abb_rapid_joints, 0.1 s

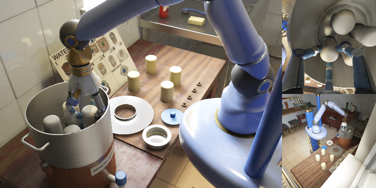R joints -64 27 -23 97 12 59 33, 382 340 261, 0 -1 -100, 100 9 0, 44, tips 0 -29 146, 26 15 146, -27 16 146. Torso joints 585. Base. Camera -148 672 805, 54 -57 -62, -73 -68 -1
MoveAbsJ [-64.5,27.1,-23.3,96.7,11.5,59.3,32.5], vmax, fine, tool0;
g_MoveTo 43.9;
Set_thumb [0.0,-28.6,146.1];
Set_index [26.0,15.0,146.4];
Set_middle [-26.8,15.8,146.4];
Set_torso [585.0];
Set_base [0.0,0.0,0.0];

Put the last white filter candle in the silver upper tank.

MoveAbsJ [-64.5,27.2,-23.3,97.1,11.6,58.9,32.5], vmax, fine, tool0;
g_MoveTo 28.9;
Set_thumb [-1.0,-19.6,143.1];
Set_index [12.0,8.6,141.2];
Set_middle [-11.1,8.5,140.5];
Set_base [0.0,0.1,0.0];
